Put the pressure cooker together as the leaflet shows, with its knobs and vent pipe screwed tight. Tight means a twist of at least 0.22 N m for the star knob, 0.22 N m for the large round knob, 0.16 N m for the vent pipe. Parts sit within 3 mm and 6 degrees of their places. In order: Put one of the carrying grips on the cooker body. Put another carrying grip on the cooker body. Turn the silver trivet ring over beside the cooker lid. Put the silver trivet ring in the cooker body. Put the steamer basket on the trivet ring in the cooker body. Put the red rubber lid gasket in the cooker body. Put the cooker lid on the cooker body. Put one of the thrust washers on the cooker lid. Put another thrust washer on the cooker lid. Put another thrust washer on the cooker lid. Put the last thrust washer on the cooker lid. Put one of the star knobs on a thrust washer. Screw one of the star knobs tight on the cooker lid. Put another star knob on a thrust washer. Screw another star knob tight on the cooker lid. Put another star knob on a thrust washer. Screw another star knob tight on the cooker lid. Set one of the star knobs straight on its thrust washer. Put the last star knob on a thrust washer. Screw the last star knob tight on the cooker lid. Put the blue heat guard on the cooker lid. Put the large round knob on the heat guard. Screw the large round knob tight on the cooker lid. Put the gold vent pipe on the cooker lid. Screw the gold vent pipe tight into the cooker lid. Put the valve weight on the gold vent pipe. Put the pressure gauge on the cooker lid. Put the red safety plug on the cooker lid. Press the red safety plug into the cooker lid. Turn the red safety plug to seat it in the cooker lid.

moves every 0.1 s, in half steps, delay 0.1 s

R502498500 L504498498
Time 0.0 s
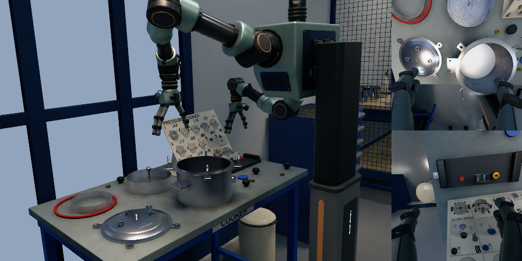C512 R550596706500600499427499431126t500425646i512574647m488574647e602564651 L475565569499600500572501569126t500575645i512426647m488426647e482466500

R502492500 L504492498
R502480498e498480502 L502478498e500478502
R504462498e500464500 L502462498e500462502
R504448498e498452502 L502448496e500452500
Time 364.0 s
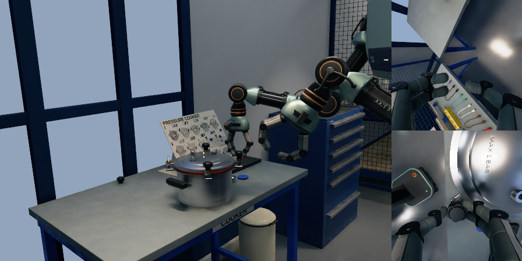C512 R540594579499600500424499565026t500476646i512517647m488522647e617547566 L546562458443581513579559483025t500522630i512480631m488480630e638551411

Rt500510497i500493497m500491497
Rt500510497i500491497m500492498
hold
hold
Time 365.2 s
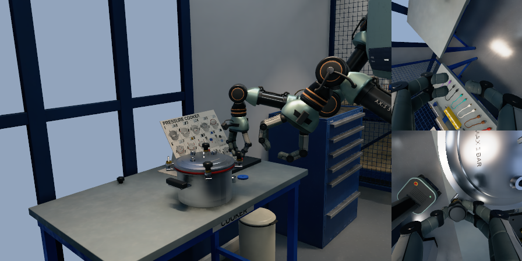C512 R540595579498600500441499581019t500481644i512516646m488518646e617548566 L546562458443581513579559483025t500522630i512480631m488480630e638551412

Rt500504499i500496499m500497499
Rt500512495i500490496m500490497
Rt500521491i500483493m500483494
Ri500481493
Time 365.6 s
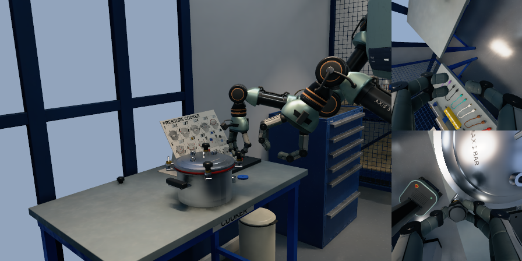C512 R540595579499600500443499582021t500480644i512517646m488519646e617548566 L546562458443581513579559483025t500522630i512480631m488480630e638551412

hold
R502504502500510500500i500482493
R504504502500536500500t500520492m500484494
R504504502500552500500t500521491i500482493m500483494
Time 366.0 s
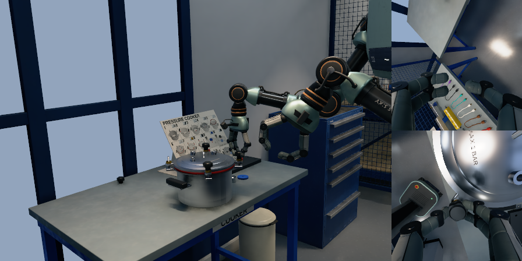C512 R540594579498600500447499585019t500481644i512517647m488518646e617547566 L547562458443581513579559483025t500522630i512480631m488480630e638551412

R504504502500538500500
hold
R504502500
hold
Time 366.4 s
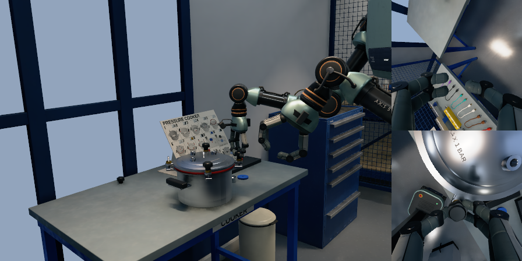C512 R540595579498600501466498594019t500481645i512517647m488518646e617548566 L546562458443581513579559483025t500522630i512480631m488480630e638551412

hold
Ri500481492
hold
R504502502500510498500
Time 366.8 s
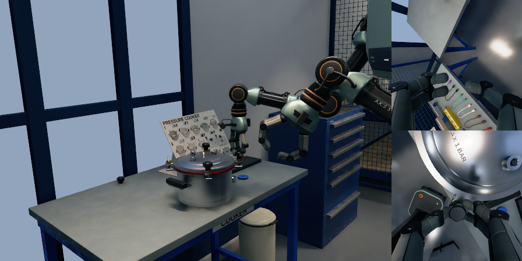C512 R540595579498600501466499594019t500481644i512517647m488518646e617548566 L546562458443581513579559483025t500522630i512480631m488480630e638551412

R502502502500528498500
R502502502500536500500
hold
R502500502500510500500
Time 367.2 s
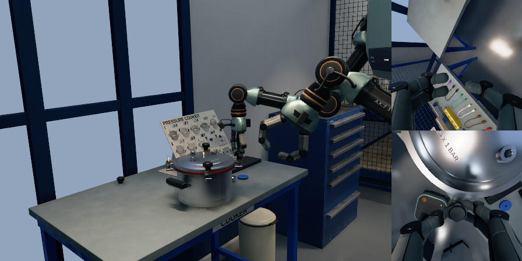C512 R540595578499600501482499598018t500481644i512517646m488516646e617547566 L546562458443581513579559483025t500522630i512480631m488480630e638551412

hold
R500498500
hold
hold
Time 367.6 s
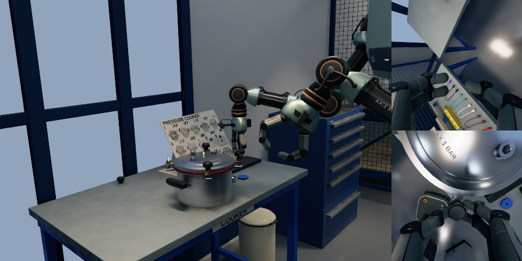C512 R540595579499600501483499599018t500481644i512518647m488514645e617548566 L547562458443581513579559483025t500522630i512480631m488480630e638551412

R498498500500522500500
R498498500500538500500
R498498502500530500500
hold
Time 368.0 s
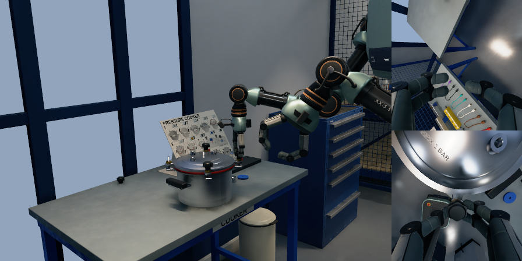C512 R540595578499600501499499600018t500481645i512518647m488514645e617548566 L546562458443581513579559483025t500522630i512480631m488480630e638551412

hold
hold
hold
hold
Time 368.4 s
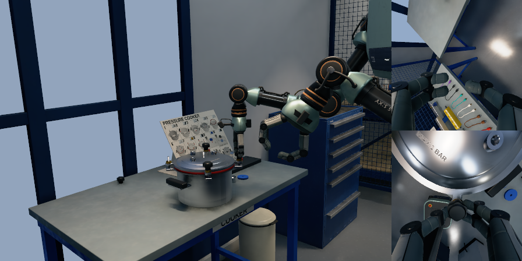C512 R540595578499600501501499600018t500481645i512518647m488514645e617548566 L547562458443581513579559483025t500522630i512480631m488480630e638551412

R498498502500522500500
R498498502500538500500
R498498502500530500500
hold
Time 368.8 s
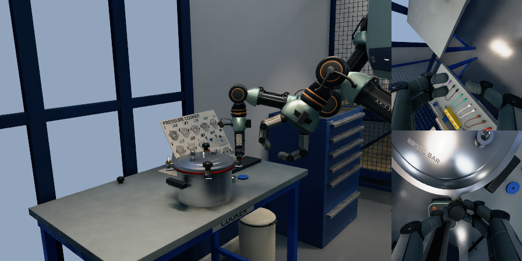C512 R540595578499600501517499599018t500481645i512518647m488514645e617547566 L546562458443581513579559483025t500522630i512480631m488480630e638551412

hold
hold
hold
R492500503500500502500
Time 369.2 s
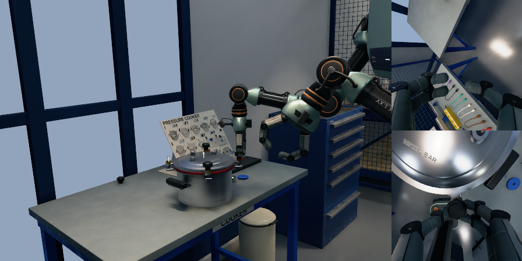C512 R541595578500600501520499598017t500481645i512519647m488512644e617547566 L547562458443581513579559483025t500522630i512480631m488480630e637552412

hold
Rt500513495i500488496m500496498
R494500503t500502500i500498500m500502501
Rt500497500i500502500m500504501
Rt500495500i500504500m500507501
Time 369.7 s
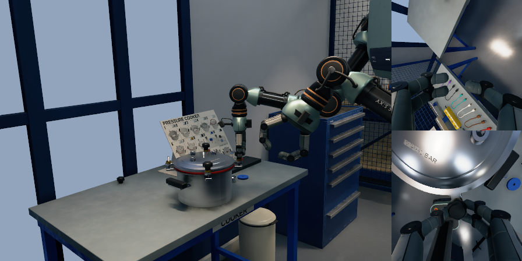C512 R541595578499600501520499598019t500481645i512520647m488514644e617547566 L547562458443581513579559483025t500522630i512480631m488480630e637552412

Rt500491500i500509499m500512501
Rt500492500i500506499m500511501
Rt500495501
hold
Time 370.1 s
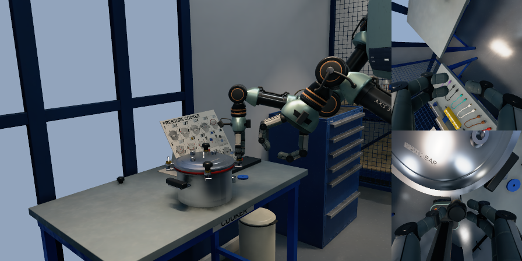C512 R539595578499600501520499598037t500472645i512527646m488525646e617547566 L546562458443581513579559483025t500522630i512480631m488480630e638552412

hold
hold
hold
R502498500
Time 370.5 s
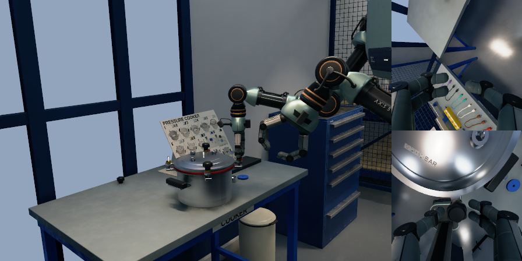C512 R539595578499600501520499598041t500470646i512528646m488528646e617547566 L546562458443581513579559483025t500522630i512480631m488480630e638551411

R500496500
hold
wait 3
R504496500
R504486500
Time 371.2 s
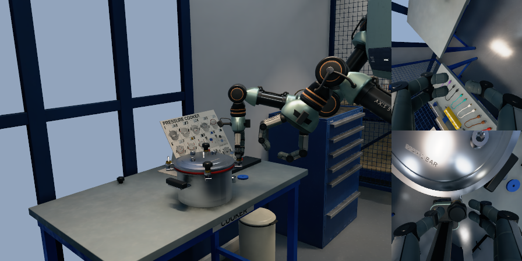C512 R539595578499600501520499598041t500470646i512528646m488528646e617547566 L546562458443581513579559483025t500522630i512480631m488480630e638551411

R502474500
R496456504
R493450505500494500500
R493460507500464500500
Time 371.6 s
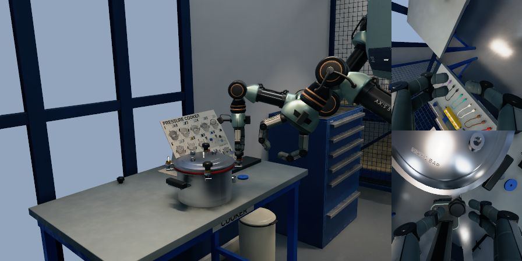C512 R539590578499600501520499598041t500470646i512528646m488528646e616547566 L546562458443581513579559483025t500522630i512480631m488480630e638551411

R493478505500430500500
R498490504500412500500
R498492504500406500500
R500494504500402500500
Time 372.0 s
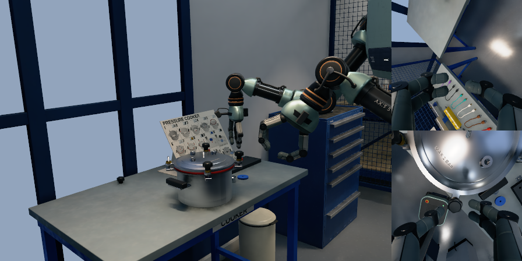C512 R538584580499600501478499598041t500470646i512528646m488528646e613545567 L546562458443581513579559483025t500522630i512480631m488480630e638551411

R500494504500400500500
R500496504500400500500
R498496504500400500500
R498496504500398500500
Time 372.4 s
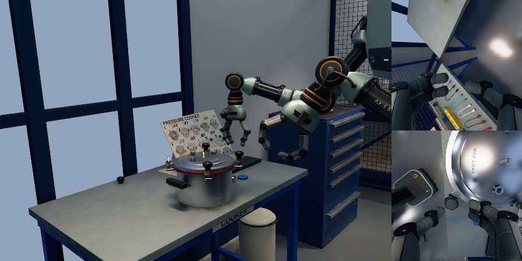C512 R537583581499600500420499559041t500470646i512528646m488528646e612544568 L546562458443581513579559483025t500522630i512480631m488480630e638551411

R498496502500400500500
R500496502500398500500
R500496502500398500500
R498496504500402500500
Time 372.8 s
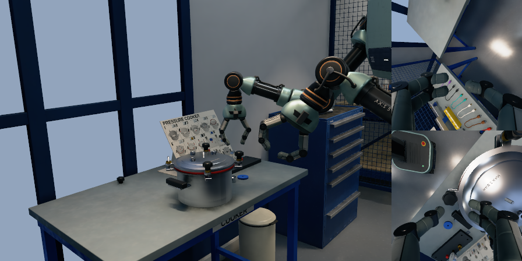C512 R536583582499600499401499489041t500470646i512528646m488528646e612544568 L546562458443581513579559483025t500522630i512480631m488480630e638551411

R498498504500406500500
R498496504500414500500
R498496504500428500500
R493494505500450500500
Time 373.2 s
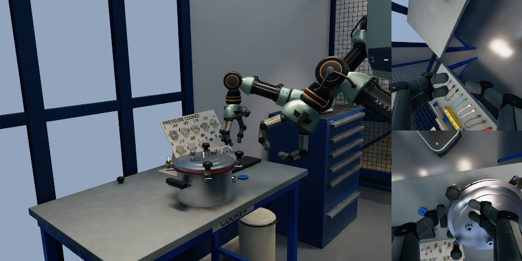C512 R534583583500600499429499430041t500470646i512528646m488528646e611543569 L546562458443581513579559483025t500522630i512480631m488480630e638551411

R489494509500472500500
R493494507
hold
hold
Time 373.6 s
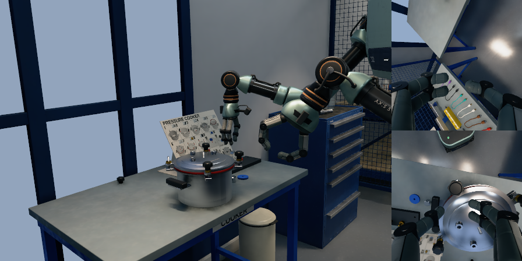C512 R532582584501600499448499414041t500470646i512528646m488528646e609541570 L546562458443581513579559483025t500522630i512480631m488480630e638551411

hold
hold
B507502495
B518505486
B532509475
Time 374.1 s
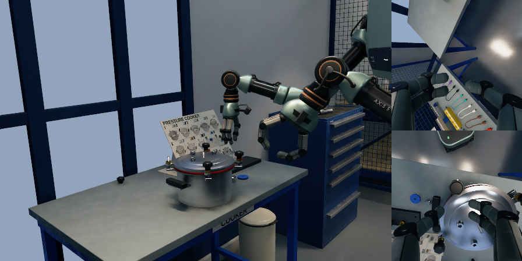C512 R532581585500600499447499415041t500470646i512528646m488528646e609541570 L545561459443581513579559482025t500522630i512480631m488480630e637551411

B543511467
B552513461
B556515458
B557515456
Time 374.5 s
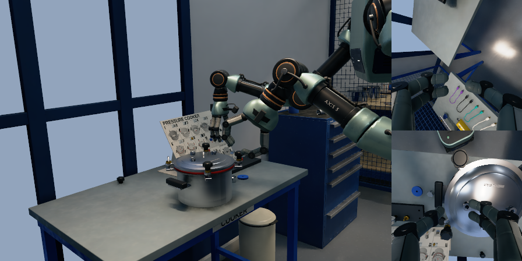C512 R520582598500600499439499421041t500470646i512528646m488528646e597541575 L521562471445581519577559474025t500522630i512480631m488480630e611552414

B555514457
B547512463
B538510470
B527507479
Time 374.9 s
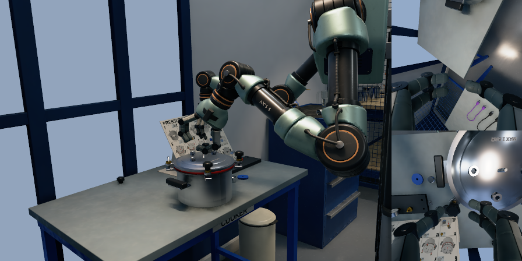C512 R509582614501600499430499429041t500470646i512528646m488528646e583541582 L494562488447581525574558466025t500522630i512480631m488480630e577551421

B515504489
hold
hold
hold
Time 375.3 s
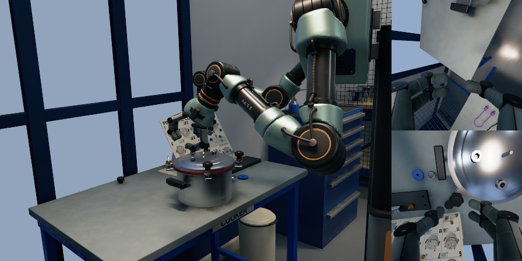C512 R507582618500600499428499431041t500470646i512528646m488528646e578542585 L489562493448581527572558463025t500522630i512480631m488480630e565551423

hold
hold
hold
hold
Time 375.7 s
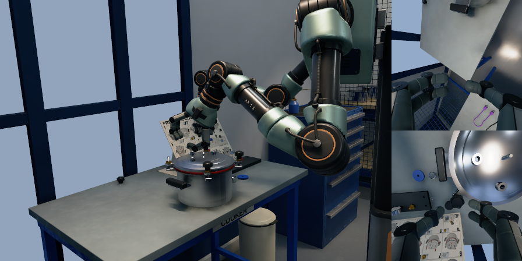C512 R507582618500600499428499431041t500470646i512528646m488528646e578541585 L489562493448581527572559463025t500522630i512480631m488480630e566551424

hold
hold
R514498505t500498499i500502500m500502500
R517502512500502500500 L502498500
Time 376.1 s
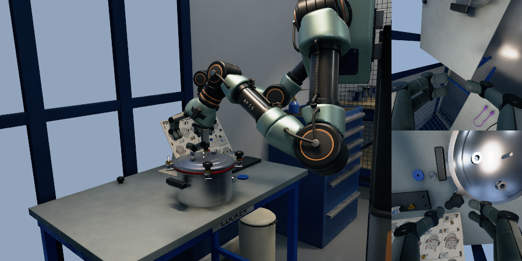C512 R507582618500600499428499431041t500470646i512528646m488528646e578541585 L489562493448581527572559463025t500522630i512480631m488480630e565551424

R515510511
R509514507
R506510503
hold
